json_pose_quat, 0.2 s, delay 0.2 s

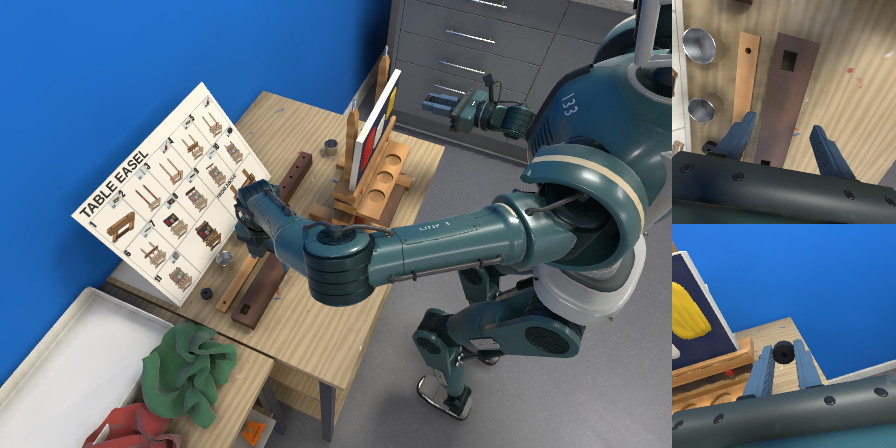R 417 -134 208, 98 9 -17, 9 -100 0, 24. L 492 383 78, -1 0 -100, -97 -23 1, 67. Base. Camera 89 699 921, 34 -46 -82, -80 -60 1
{"right": {"position": [0.417, -0.134, 0.208], "rotation": [0.028, -0.765, -0.035, -0.643], "gripper": 0.024}, "left": {"position": [0.492, 0.383, 0.078], "rotation": [0.004, 0.784, -0.621, -0.002], "gripper": 0.067}, "base": [0.000, 0.000, 0.000]}

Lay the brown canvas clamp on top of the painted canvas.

{"right": {"position": [0.417, -0.134, 0.207], "gripper": 0.000}, "left": {"position": [0.496, 0.384, 0.069], "rotation": [0.003, 0.784, -0.621, -0.001]}}
